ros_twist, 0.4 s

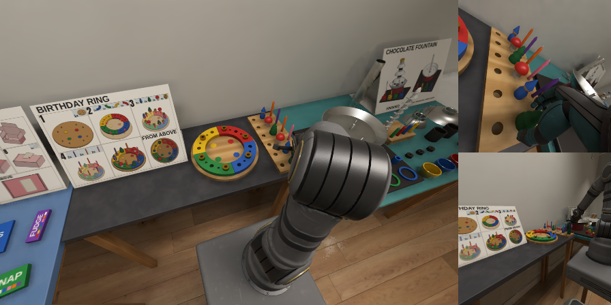R 347 -248 45, 0 0 -100, 68 -74 0, 45, tips 13 11 105, 18 67 105, 4 68 105. Base. Camera 11 134 616, 60 -20 -78, -32 -95 0

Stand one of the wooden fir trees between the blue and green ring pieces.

twist: {linear: {x: 0.000, y: 0.003, z: -0.021}, angular: {x: 0.00, y: 0.00, z: 0.00}}
gripper: {position: 0.045}
thumb: {thumb_x: 0.000, thumb_y: 0.000, thumb_z: 0.000}
index: {index_x: 0.000, index_y: 0.000, index_z: 0.000}
middle: {middle_x: 0.000, middle_y: 0.000, middle_z: 0.000}
cmd_vel: {linear: {x: 0.000, y: 0.000}, angular: {z: 0.000}}
